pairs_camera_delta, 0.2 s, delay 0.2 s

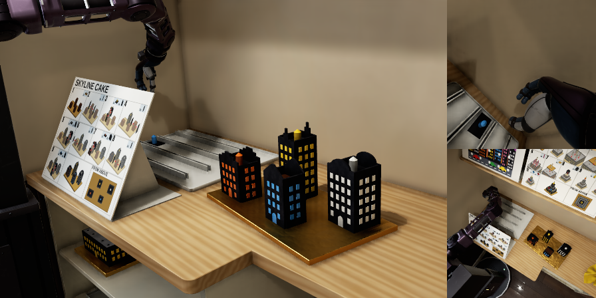R -241 -190 1613, 9 92 39, -69 -23 68, 34, tips 13 16 104, 20 63 105, 6 62 105, -8 34 56, -18 33 50. Base. Camera 486, -8 -95 -31

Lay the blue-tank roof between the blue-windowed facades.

position x=+9 y=+90 z=+27 rotation rx=+0.0 ry=+0.0 rz=-0.1 thumb thumb_x=+0 thumb_y=+0 thumb_z=+0 index index_x=-1 index_y=+0 index_z=+0 ring ring_x=+0 ring_y=+0 ring_z=-1 little little_x=+0 little_y=+0 little_z=-1 | base forward=+0 left=+0 turn_left=+0.0
